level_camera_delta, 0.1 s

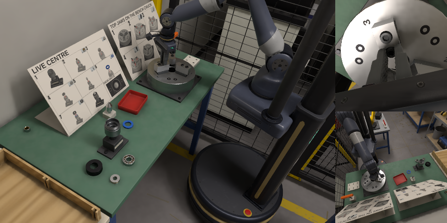R 61 728 1160, 0 100 0, -52 0 86, 14. Base. Camera 863, 7 67 74, 99 -11 0

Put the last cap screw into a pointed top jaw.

R500500500500500500515 B500500500
